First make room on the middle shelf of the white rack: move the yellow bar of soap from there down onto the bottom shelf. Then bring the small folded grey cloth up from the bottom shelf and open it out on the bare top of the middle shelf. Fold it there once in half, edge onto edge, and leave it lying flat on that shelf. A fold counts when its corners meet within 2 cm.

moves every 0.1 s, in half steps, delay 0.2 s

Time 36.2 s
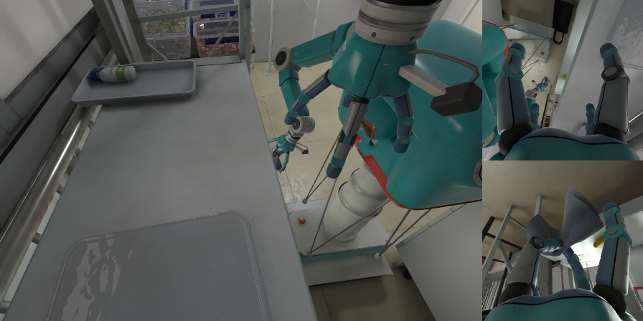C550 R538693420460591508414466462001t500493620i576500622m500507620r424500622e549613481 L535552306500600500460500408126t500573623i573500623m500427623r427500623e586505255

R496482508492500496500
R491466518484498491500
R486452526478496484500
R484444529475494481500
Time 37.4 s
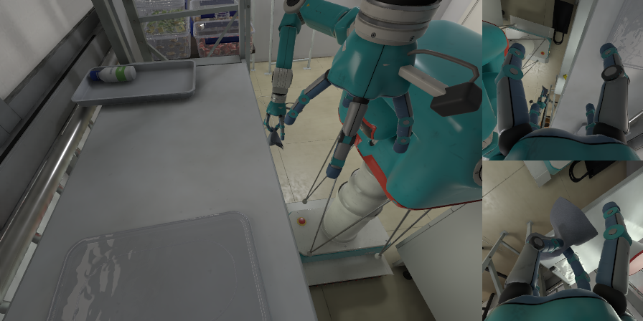C550 R533652425495595469407484466001t500493620i576500622m500507620r424500622e556567501 L535552306500600500460500408126t500573623i573500623m500427623r427500623e586505255

R509400470499496479500
R509400470499498479500
R509400470499498479500
R508398468497498480500
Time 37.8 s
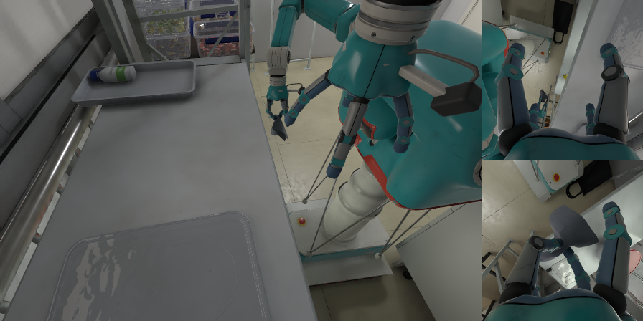C550 R534633419508595469407496464001t500493620i576500622m500507620r424500622e556557499 L535552306500600500460500408126t500573623i573500623m500427623r427500623e586505255

R507400466498498482500e482468477
R505404460501500485500e473466471
R500408449507504489500e458468457
R497416436511506494500e445468445
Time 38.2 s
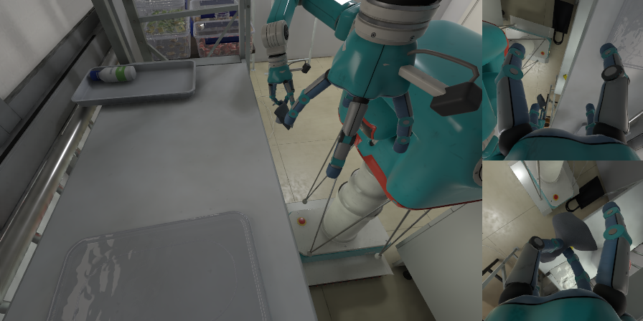C550 R536612411521593469407509463001t500493620i576500622m500507620r424500622e552550495 L535552306500600500460500408126t500573623i573500623m500427623r427500623e586505255

R493428424516510503500e439458426
R489438413518514511500
R486448408522516514500
R483452406522516516500
